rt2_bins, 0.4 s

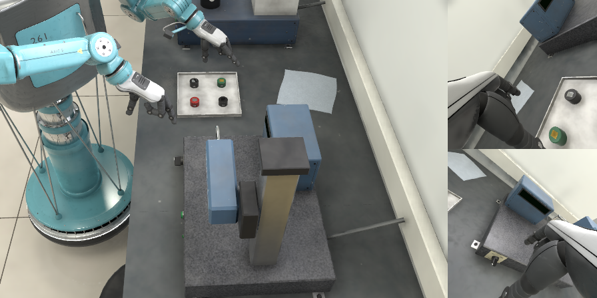R 503 14 201, 0 0 -100, 88 47 0, 72, tips 15 -12 123, 15 105 124, 6 44 74. L 411 382 108, 21 17 -96, -94 -25 -25, 72, tips 15 12 123, 16 -105 124, 6 -44 74. Camera 1160 -496 1035, -41 50 -76, 75 66 3

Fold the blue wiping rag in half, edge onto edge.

0 128 128 128 128 128 128 65 128 128 128 128 128 128 128 128 128 157 77 107 118 139 174 64 128 128 128 128 128 128 128 128 128
